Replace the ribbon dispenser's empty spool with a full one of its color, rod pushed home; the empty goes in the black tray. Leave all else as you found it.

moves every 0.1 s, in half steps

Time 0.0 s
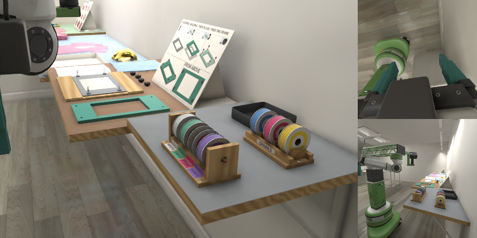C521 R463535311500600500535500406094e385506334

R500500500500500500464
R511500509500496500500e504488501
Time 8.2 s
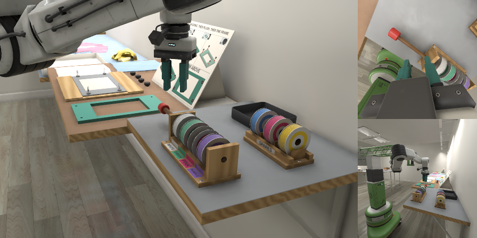C521 R501561461500600500594500465032e506493377

R527504434500540500500
R525506435498540501500
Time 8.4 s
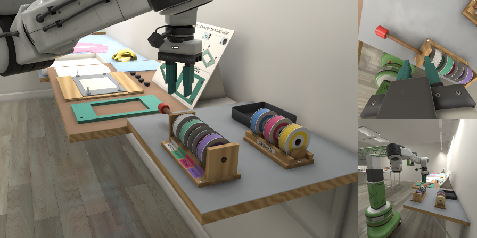C521 R504562454500600500587500451032e502493370

R527506434498538501500
R527504434500538500500
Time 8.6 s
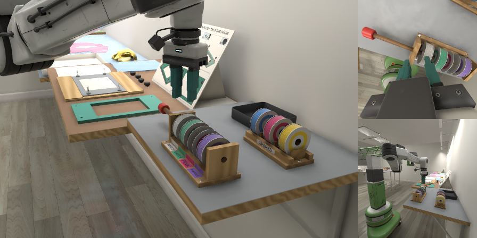C521 R507562447500600500580500440032e498494364

R529504436500540500500e455494445
R529504436500540500500
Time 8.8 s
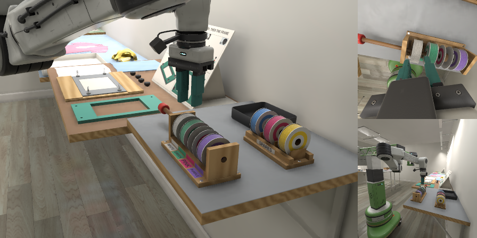C521 R510563440500600500570501428032e493494358

R529502436500540500500
R527500436500538500500
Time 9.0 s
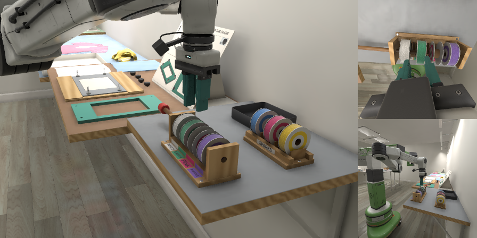C521 R513563433500600501559501419032e488494353

R525502441498536501500
R520504447497532499500
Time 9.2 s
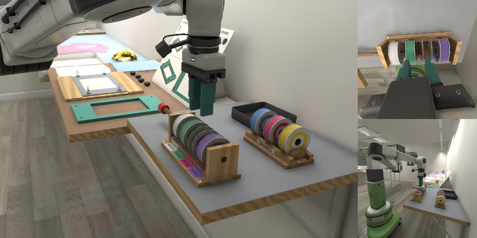C521 R515563427499600500548500412032e484494349

R516502459499524498500
R510500472500516500500
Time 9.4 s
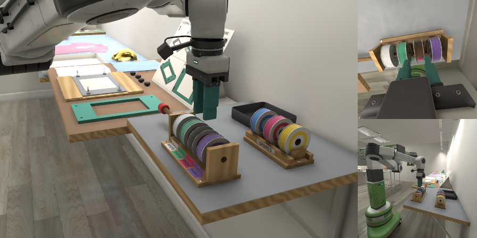C521 R517564423500600500541500409032e481494346

R506500485
hold
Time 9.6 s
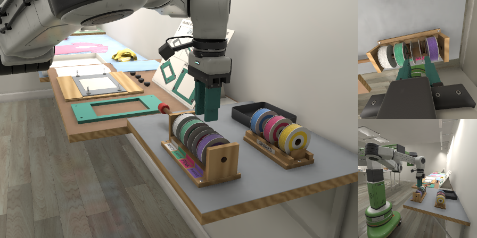C521 R517564422500600500539500408032e480494345

hold
hold
R498514501e503500501
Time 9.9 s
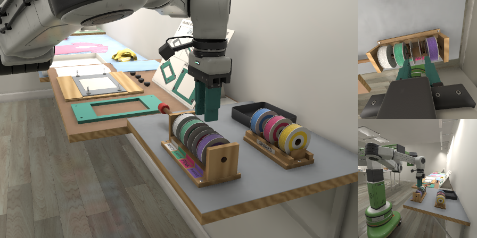C521 R517564422500600500539500408032e480494345

R498528501
R499538503
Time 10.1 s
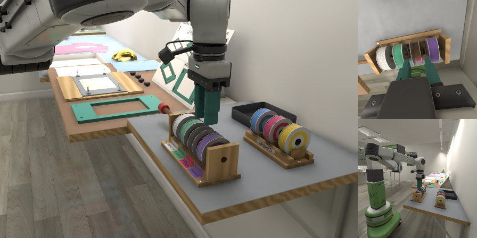C521 R517567422500600500539500408032e481495345

R499542504
R499536503
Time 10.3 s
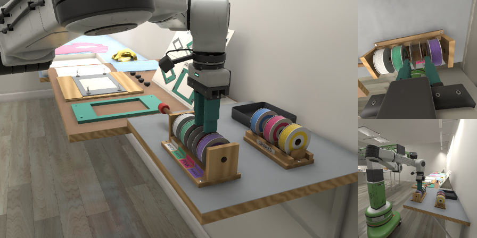C521 R517571423499600500539500408032e482498345

R498526501
R500512500
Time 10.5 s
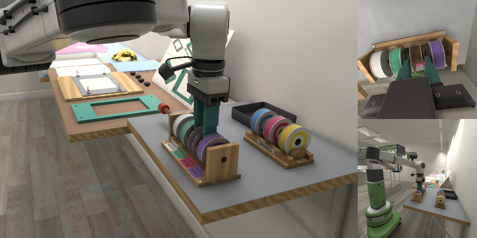C521 R517574423500600500539500408032e483500345

hold
hold
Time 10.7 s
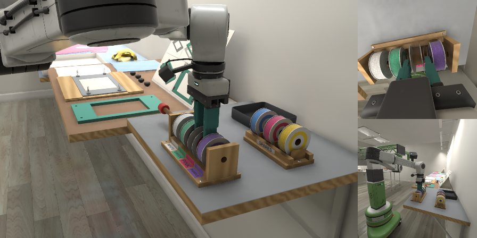C521 R517575423500600500539500408032e483500345

R500500500500500500481
hold
hold
